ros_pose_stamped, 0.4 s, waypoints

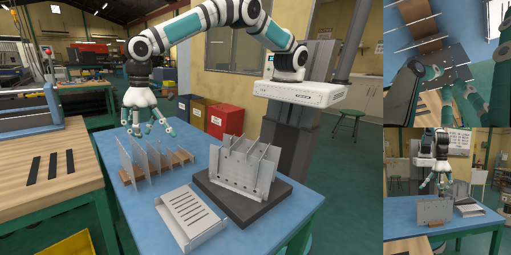R 778 -102 191, 7 2 -100, 96 27 7, 24, tips 0 -22 146, 109 -36 132, 11 15 146, -11 15 146, -109 -35 133. Base. Camera 979 422 427, -57 -73 -38, -79 62 0
pose: {position: {x: 0.7778, y: -0.1023, z: 0.1910}, orientation: {x: 0.603, y: 0.797, z: 0.029, w: 0.023}}
gripper: {position: 0.0235}
thumb: {thumb_x: 0.0000, thumb_y: -0.0217, thumb_z: 0.1465}
index: {index_x: 0.1092, index_y: -0.0355, index_z: 0.1325}
middle: {middle_x: 0.0110, middle_y: 0.0152, middle_z: 0.1457}
ring: {ring_x: -0.0112, ring_y: 0.0152, ring_z: 0.1457}
little: {little_x: -0.1091, little_y: -0.0352, little_z: 0.1327}
base: {forward: 0.0000, left: 0.0000, turn_left: 0.000}

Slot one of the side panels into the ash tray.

pose: {position: {x: 0.7811, y: -0.1397, z: 0.1758}, orientation: {x: 0.705, y: 0.707, z: 0.031, w: 0.030}}
gripper: {position: 0.0136}
thumb: {thumb_x: 0.0000, thumb_y: -0.0138, thumb_z: 0.1430}
index: {index_x: 0.1093, index_y: -0.0358, index_z: 0.1317}
middle: {middle_x: 0.0072, middle_y: 0.0099, middle_z: 0.1435}
ring: {ring_x: -0.0072, ring_y: 0.0108, ring_z: 0.1434}
little: {little_x: -0.1098, little_y: -0.0353, little_z: 0.1319}
